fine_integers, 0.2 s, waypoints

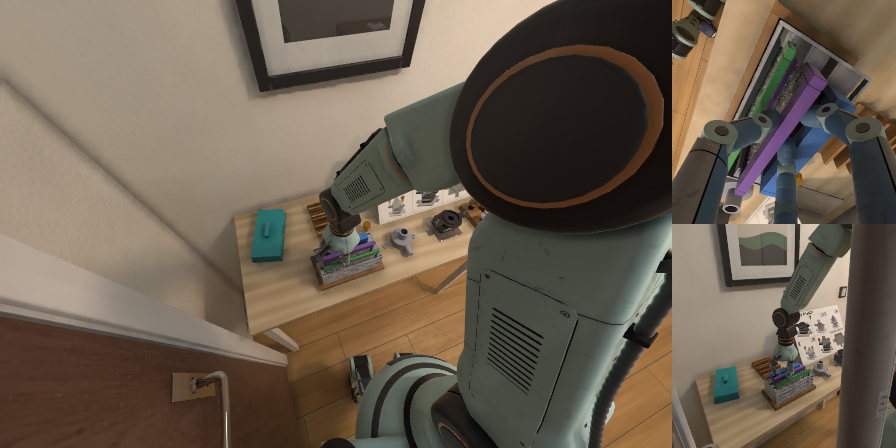R 340 180 930, 4 1 -100, 96 28 4, 22, tips 0 -12 148, 19 13 147, -18 14 147. Base. Camera 43 206 1523, 56 -3 -83, -5 -100 0
34011,17980,93024,18649,24991,445,2246,0,-1176,14813,1852,1327,14725,-1849,1393,14689,0,0,0

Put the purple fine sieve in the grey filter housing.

34860,19147,95873,18685,25032,412,2998,0,-1361,14716,2275,1614,14715,-2188,1598,14699,23,9,-1
